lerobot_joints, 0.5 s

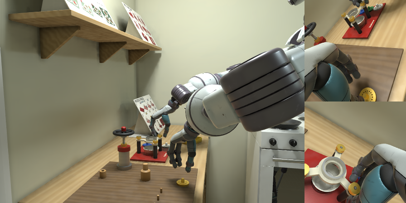R joints 90 49 -94 103 41 -62 71, 748 -197 112, -1 -2 -100, 100 -4 -1, 32, tips 22 32 153, 34 84 155, 9 84 154. L joints 80 62 -94 129 34 -51 51, 528 151 87, 0 1 -100, -85 53 0, 40, tips 21 -28 153, 34 -88 154, 9 -88 154. Torso joints 525. Base. Camera 281 1089 457, 37 -92 -12, -93 -37 -1
{"right_j1.pos": 90.5, "right_j2.pos": 48.7, "right_j3.pos": -93.8, "right_j4.pos": 103.1, "right_j5.pos": 40.5, "right_j6.pos": -62.3, "right_j7.pos": 71.2, "right_grip.pos": 27, "right_thumb_x.pos": 21.6, "right_thumb_y.pos": 31.6, "right_thumb_z.pos": 153.4, "right_index_x.pos": 33.7, "right_index_y.pos": 83.9, "right_index_z.pos": 154.8, "right_middle_x.pos": 8.6, "right_middle_y.pos": 84.1, "right_middle_z.pos": 154.1, "left_j1.pos": 80.1, "left_j2.pos": 62.4, "left_j3.pos": -93.9, "left_j4.pos": 128.9, "left_j5.pos": 34.1, "left_j6.pos": -50.6, "left_j7.pos": 51.2, "left_grip.pos": 33, "left_thumb_x.pos": 21.3, "left_thumb_y.pos": -27.9, "left_thumb_z.pos": 153.2, "left_index_x.pos": 33.6, "left_index_y.pos": -87.7, "left_index_z.pos": 154.4, "left_middle_x.pos": 9.2, "left_middle_y.pos": -88.3, "left_middle_z.pos": 154.2, "t1.pos": 525.1, "forward.pos": 0.0, "left.pos": 0.0, "turn_left.pos": 0.0}

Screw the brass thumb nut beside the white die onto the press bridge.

{"right_j1.pos": 97.5, "right_j2.pos": 51.6, "right_j3.pos": -102.0, "right_j4.pos": 96.6, "right_j5.pos": 72.3, "right_j6.pos": -36.3, "right_j7.pos": 16.1, "right_grip.pos": 27, "right_thumb_x.pos": 21.7, "right_thumb_y.pos": 31.6, "right_thumb_z.pos": 153.4, "right_index_x.pos": 33.7, "right_index_y.pos": 83.8, "right_index_z.pos": 154.8, "right_middle_x.pos": 8.7, "right_middle_y.pos": 84.0, "right_middle_z.pos": 154.1, "left_j1.pos": 80.3, "left_j2.pos": 62.4, "left_j3.pos": -93.8, "left_j4.pos": 129.0, "left_j5.pos": 34.1, "left_j6.pos": -50.7, "left_j7.pos": 51.1, "left_grip.pos": 33, "left_thumb_x.pos": 21.4, "left_thumb_y.pos": -28.3, "left_thumb_z.pos": 153.3, "left_index_x.pos": 33.6, "left_index_y.pos": -86.9, "left_index_z.pos": 154.3, "left_middle_x.pos": 9.2, "left_middle_y.pos": -88.3, "left_middle_z.pos": 154.2, "t1.pos": 524.3, "forward.pos": 0.1, "left.pos": 0.2, "turn_left.pos": 0.0}
